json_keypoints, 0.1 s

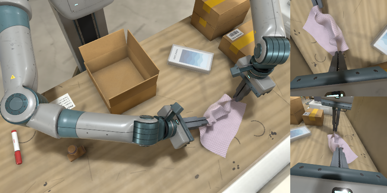R 752 69 92, 17 81 -55, 98 -20 0, 2. L 751 248 82, 1 1 -100, -98 19 0, 3. Camera 885 -258 809, -40 27 -88, 57 82 -1
{"right": {"points": [731.5, -28.5, 158.3, 740.7, 71.5, 91.7, 762.5, 67.1, 91.8]}, "left": {"points": [750.5, 247.3, 202.0, 739.9, 250.1, 81.9, 762.4, 245.7, 82.0]}}

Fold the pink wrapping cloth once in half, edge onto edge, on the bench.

{"right": {"points": [731.2, -27.2, 172.9, 733.9, 70.9, 103.1, 753.7, 68.3, 103.1]}, "left": {"points": [731.0, 264.2, 231.0, 717.9, 264.8, 111.0, 743.5, 263.5, 110.9]}}
